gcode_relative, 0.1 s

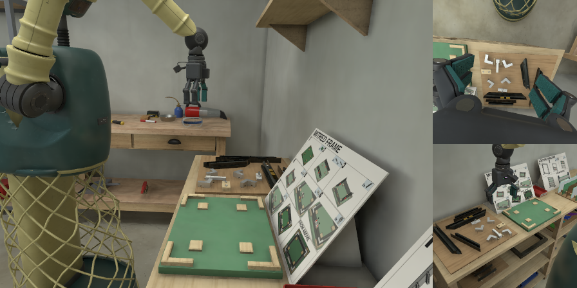R 582 52 1175, 0 0 -100, 0 100 0, 112. Camera 922 -988 1294, -23 94 -25, 97 24 3

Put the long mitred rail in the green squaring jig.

G91 G1 X1.3 Y-8.7 Z0.1 A0.0 B0.0 C-0.9 S111.9
